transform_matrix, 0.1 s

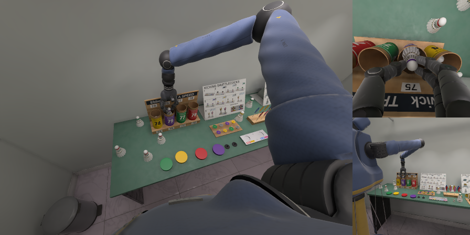R 750 -166 202, 1 3 -100, 0 100 3, 19, tips 0 -22 176, 15 21 178, -15 19 178. Base. Camera 133 -29 815, 63 -20 -75, -30 -95 0
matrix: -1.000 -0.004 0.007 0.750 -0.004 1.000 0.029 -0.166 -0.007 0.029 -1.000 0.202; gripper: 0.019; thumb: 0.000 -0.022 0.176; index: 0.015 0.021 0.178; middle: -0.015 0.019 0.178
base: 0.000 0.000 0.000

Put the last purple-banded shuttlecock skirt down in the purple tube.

matrix: -1.000 -0.004 0.006 0.750 -0.003 1.000 0.029 -0.166 -0.007 0.029 -1.000 0.202; gripper: 0.017; thumb: 0.000 -0.021 0.176; index: 0.015 0.019 0.178; middle: -0.015 0.018 0.179
